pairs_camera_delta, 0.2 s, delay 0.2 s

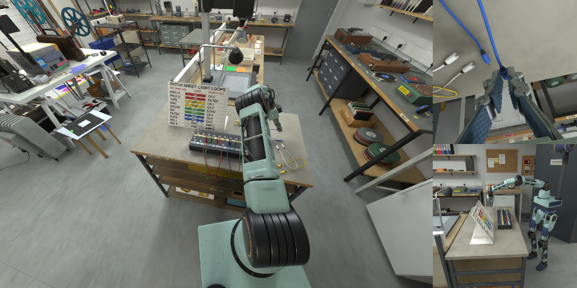R 407 -103 930, 55 60 58, 16 -76 63, 10. Base. Camera 1588, 0 -65 -76

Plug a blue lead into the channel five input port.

position x=-6 y=-13 z=-41 rotation rx=+5.2 ry=+3.8 rz=+26.4 grip=-10 | base forward=+0 left=+0 turn_left=+0.0
